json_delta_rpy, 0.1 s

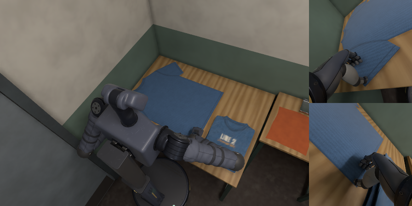R 362 -166 816, 1 0 -100, 97 26 1, 44, tips 15 17 125, 21 76 125, 4 76 125, -12 77 122, -28 79 109. L 242 337 816, 1 0 -100, -97 -25 -1, 50, tips 15 -15 125, 21 -79 125, 4 -79 125, -12 -80 122, -28 -82 109. Base. Camera -196 -456 2243, 38 41 -83, 54 -83 -16

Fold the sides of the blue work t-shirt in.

{"right": {"index": {"index_x": 0.0, "index_y": -0.1, "index_z": 1.0}}}
